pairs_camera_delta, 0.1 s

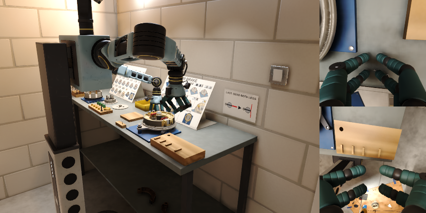R 66 31 1031, 0 96 29, 70 20 -68, 20, tips 19 -18 109, 19 18 109, -19 18 108, -19 -18 109. L -23 62 1553, -2 99 10, -61 -9 78, 11, tips 18 14 131, 19 -14 131, -19 -14 131, -19 12 131. Base. Camera 527, 0 -96 -29

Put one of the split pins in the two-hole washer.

R: position x=+0 y=+0 z=+0 thumb thumb_x=+0 thumb_y=+0 thumb_z=+0 index index_x=+0 index_y=+0 index_z=+0 middle middle_x=+0 middle_y=+0 middle_z=+0 ring ring_x=+0 ring_y=+0 ring_z=+0 | L: position x=-11 y=+4 z=-7 rotation rx=-0.2 ry=+0.0 rz=+0.2 grip=-1 thumb thumb_x=+0 thumb_y=+0 thumb_z=+0 index index_x=+0 index_y=+0 index_z=+0 middle middle_x=+0 middle_y=+0 middle_z=+0 ring ring_x=+0 ring_y=+2 ring_z=+1 | base forward=+0 left=+0 turn_left=+0.0
